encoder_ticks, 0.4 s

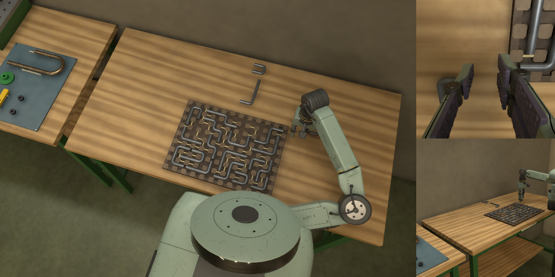R joints 73 105 -70 109 -68 104 -139, 639 -116 72, -1 0 -100, 0 100 0, 30. Torso joints 578. Base. Camera 8 12 1332, 36 15 -92, 31 -95 -3
2879,3241,1256,3288,1270,3229,469,30,578,0,0,2048

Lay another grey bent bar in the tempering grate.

2844,3231,1214,3135,1203,3241,342,30,578,0,0,2048
